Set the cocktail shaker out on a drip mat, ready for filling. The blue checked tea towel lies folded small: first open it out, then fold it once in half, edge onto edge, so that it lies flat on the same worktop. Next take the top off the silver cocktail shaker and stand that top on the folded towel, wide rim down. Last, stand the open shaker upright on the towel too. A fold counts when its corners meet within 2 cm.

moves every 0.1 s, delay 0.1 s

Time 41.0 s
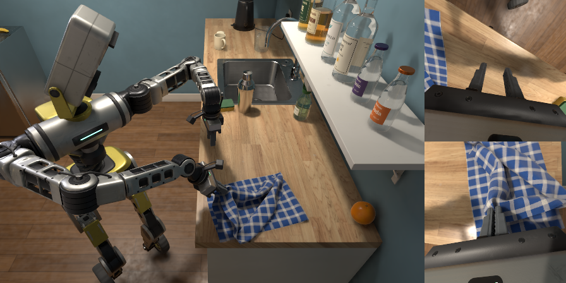C543 R514702406559579516528499404003e424641357 L503692458500600500473500596035e482646527

R481519524498500507500 L500500500500499500500
R482519522499500507500
R487517516499500505500
R492516509499500503500
R497515502
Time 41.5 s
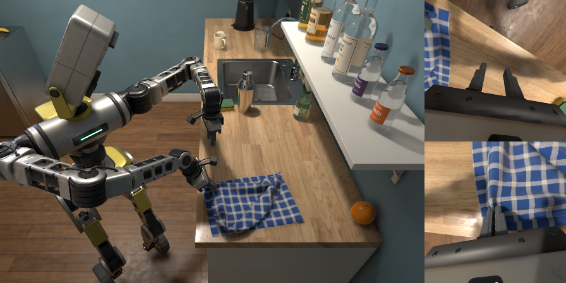C543 R506712416551585514527499404003e427643362 L503692458500600500472500596035e482646527

R500513499500500500512
R500509499
hold
hold
R500502499
R500498499
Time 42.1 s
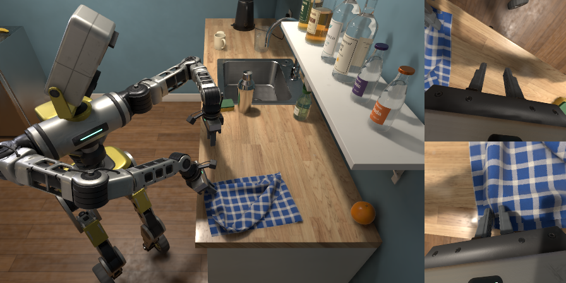C543 R506715415551585514527500404015e427645362 L503692458500600500472500596035e482646527

R500495499
R500495499
R500497500
hold
hold
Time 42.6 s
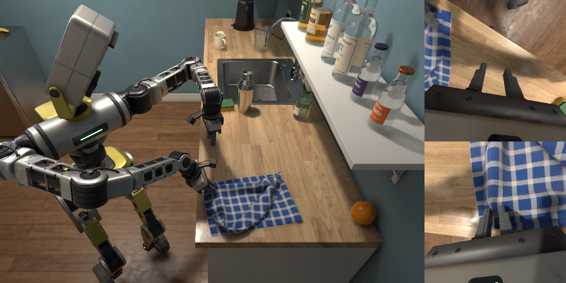C543 R506713415551585514527499404015e427644362 L503692458500600500472500596035e482646527

R500498500
R500497500500500500485
hold
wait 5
R500495500
R500490500 L499502498
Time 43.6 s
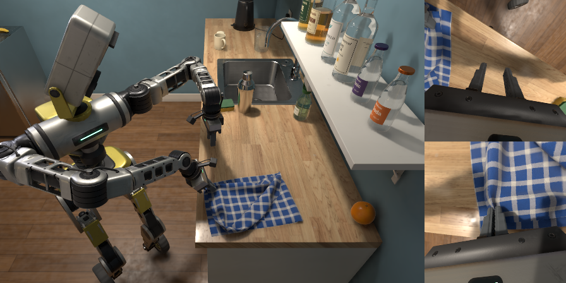C543 R506712415551585514527499404003e427644362 L503692458500600500472500596035e482646527

R502488497500500499500 L494508490
R504487493501500498500 L489516480
R507485487502500496500 L485522472
R510483482502500494500 L484525469
R512482478502500492500 L485523472
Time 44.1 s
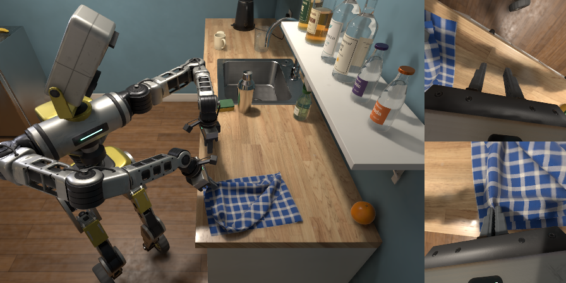C543 R508705411555582515527500404003e424641357 L498700449500600500472500596035e491647519

R512482478502500492500e491492485 L487518478
R511483480502500493500 L492510487
R509486484501500495500
R505492491501500497500
R502497497
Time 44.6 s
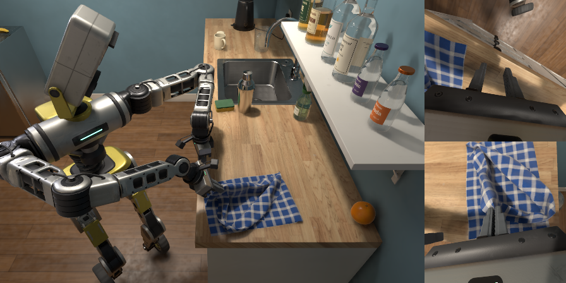C543 R514697401564575518527500404003e421638351 L494706441500600500472500596035e495648514

hold
hold
hold
R506493490500500497508
R513486479501501494500 L501500498
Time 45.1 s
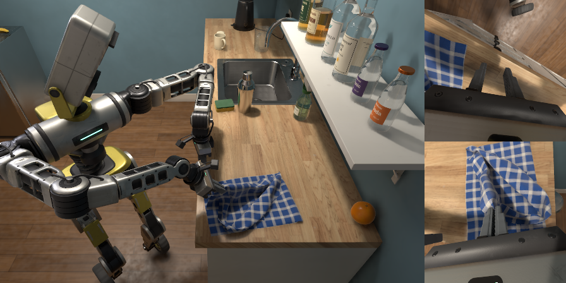C543 R516694398566573518527499404003e420638351 L494706442500600500472500596035e495648514

R518481471502502493508 L502502488500501500500
R519479468502502492500 L504503476500502500500e517500477
R521478465502502491500 L506504467500503500500e521501466
R521478466503502491500 L507505462500503500500e521501461
R517481471502502492500 L507507462500503500500
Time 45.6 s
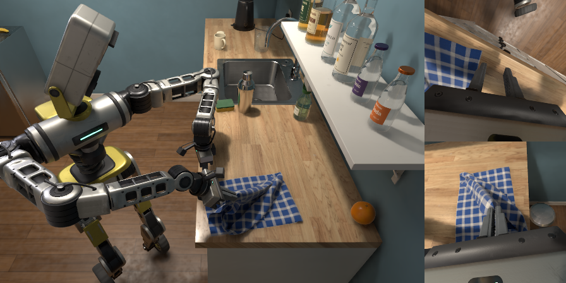C543 R525685383576562519524500403004e417640346 L497708429500600500475500597035e503649500

R514484477501502493500 L507509465500503500500
R508491487 L505513474
L504515482
L502510491
hold
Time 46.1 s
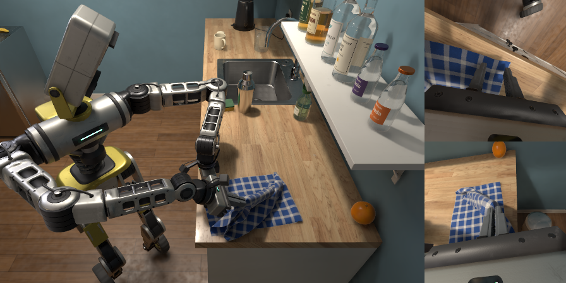C543 R529680377580558518522499403004e417641345 L499714416500600501478499597035e508651487

hold
L500500500
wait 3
L500504499
L501509498
L501508498
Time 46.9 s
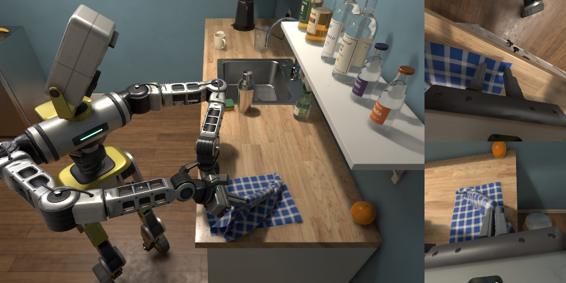C543 R529680377580558518522499403004e417641345 L499715416500600500478500597035e508652487

L500502499
L500499500
L500500500
L500502500
L500502500
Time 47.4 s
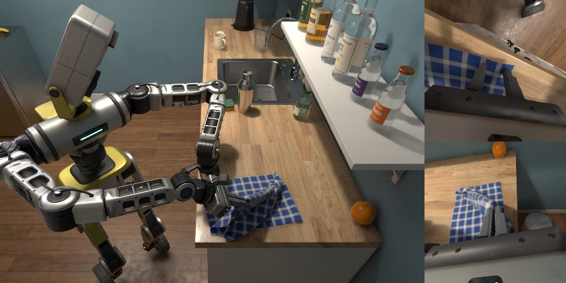C543 R529680377580558518522499403004e417641345 L499716415500600500478500597035e508652486

L500501500500500500491
L500501501
L500502501
L500503501
L500503501500500500490
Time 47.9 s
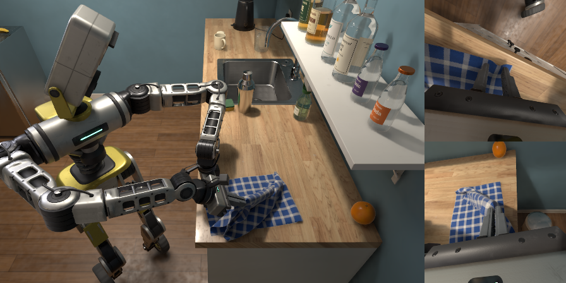C543 R529680377580557518522499403004e417641345 L499717415500600500478500597026e508652487

L500503502500500500490
hold
hold
L500503501500500500494
hold
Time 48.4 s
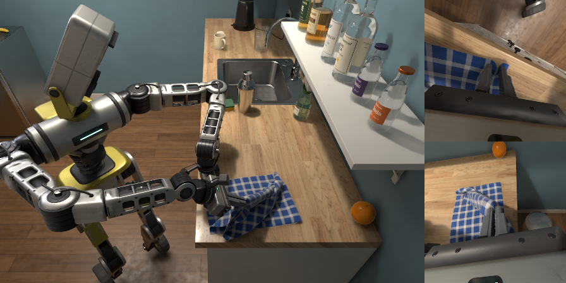C543 R529680377580557518522499403004e417641345 L499717416500600500478500597010e508652487

L500503501
hold
L499504502501500500497
hold
L499503502
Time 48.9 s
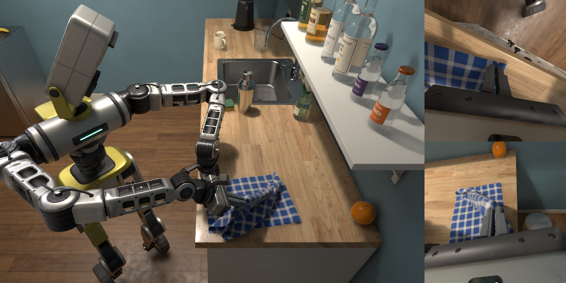C543 R529680377580557518522499403004e417641345 L499717416501600500478500597005e508652487

L500503501500500501500
R500500500 L500503501
L500503502
hold
hold
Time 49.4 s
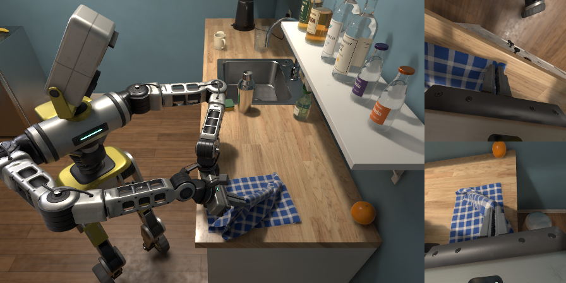C543 R528680377580557518522499403004e417641344 L499717416500600499478501597005e508652488

hold
hold
hold
hold
L500503501501500500495
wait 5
L500499501
L500494501
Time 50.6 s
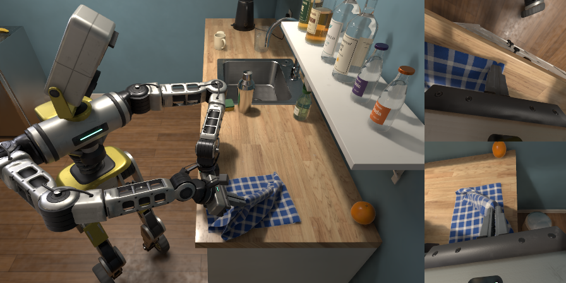C543 R529680377580558518522499403004e417641344 L499716417500600500478500597000e508652488

L501490503
L502489507
L504490513
L506491517
L506491518
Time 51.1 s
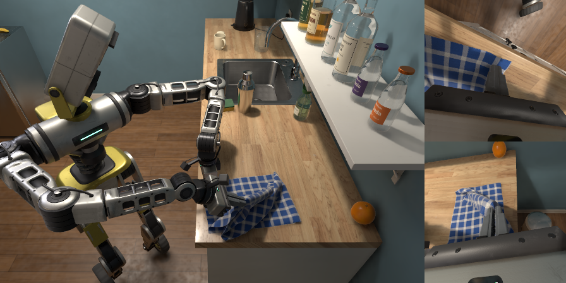C543 R529680377580558518522499403004e417641344 L501711422500600500478500597000e506650493

L505492516
L503496510
hold
hold
hold
L498503494500500500540
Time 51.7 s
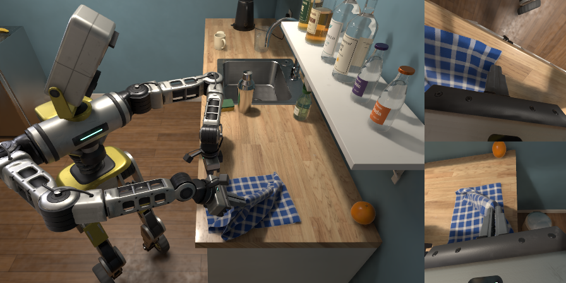C543 R529680377580558518522499403004e417641344 L502709426500600500478500597000e504650498

L497507487500500500540
L497509484500500500540
L497509485500500500513
L497509489
L498510494
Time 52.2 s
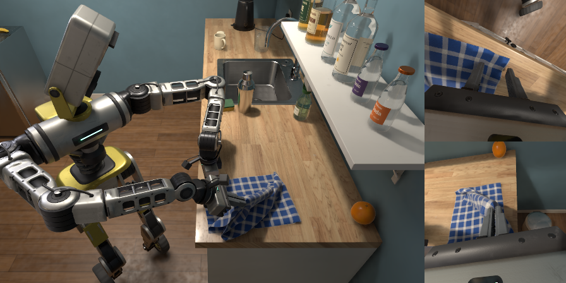C543 R529680377580558518522499403004e417641345 L501714419500600500478500598044e507652491

L499507498
hold
L500500500
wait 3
L500501500
L500505499
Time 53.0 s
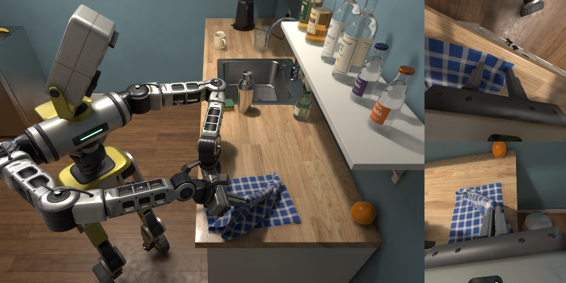C543 R529680377580558518522499403004e417641344 L500715419500600500478500598044e507652490

L500508498
hold
L500502499
hold
L500503500
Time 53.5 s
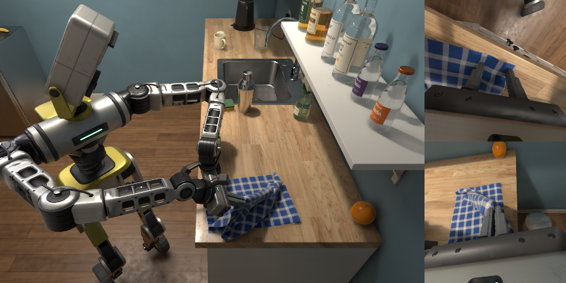C543 R529680377580558518522499403004e417641344 L500717418500600500478500598044e507653489

hold
L500503500500500500490
L500503501
L500504501500500500490
L500504502500500500490
hold
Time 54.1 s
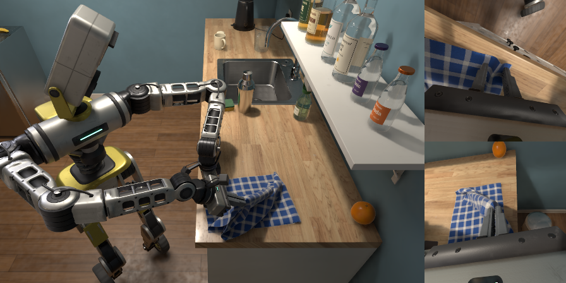C543 R528680377580557518522499403004e417641344 L500717418500600500478500598024e507653490

L500503502500500500497
hold
L500504501
L500504501501500500490
L500504502501500500490
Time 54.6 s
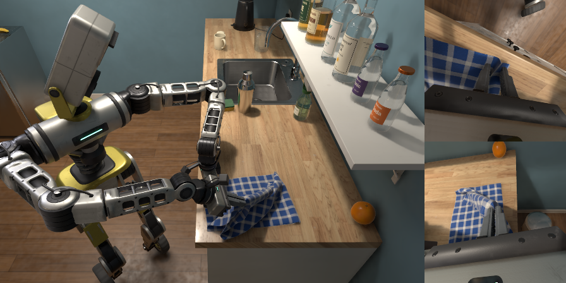C543 R528680377580557518522499403004e417641344 L500717418500600500478500598011e507653490

L500504502500500501497
hold
L500504502500500500497
hold
L500504502501500500505
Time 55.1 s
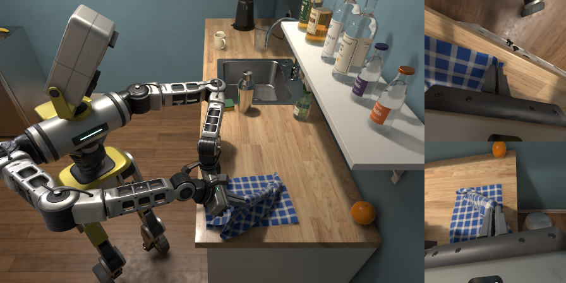C543 R528680377580557518522499403004e417641344 L500717419500600499478501598003e507653490

hold
hold
hold
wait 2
L500504502500500500495
hold
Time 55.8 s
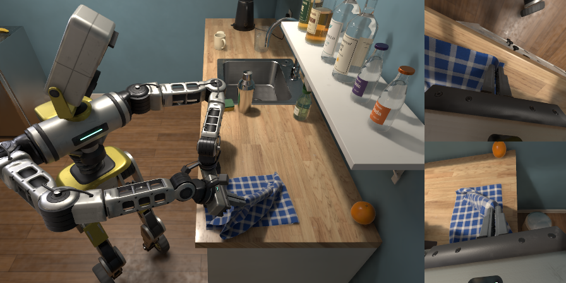C543 R528680377580557518522499403004e417641344 L500717419500600499478501598002e507653490

hold
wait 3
L500498502
L500493503502500500500
L502491508
L503491516
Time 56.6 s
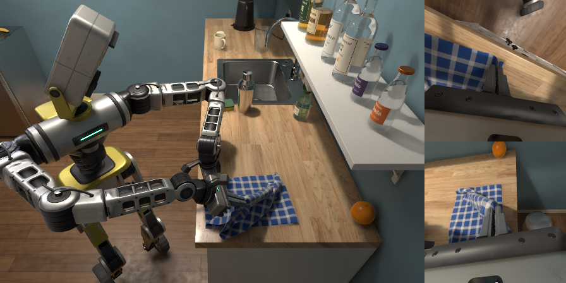C543 R529680377580558518522499403004e417641345 L501714420500600501478499598002e507652492

L506493528500501501500
L508495537500502501500
L509496542500503500500
L509496542
L509496542501502500500
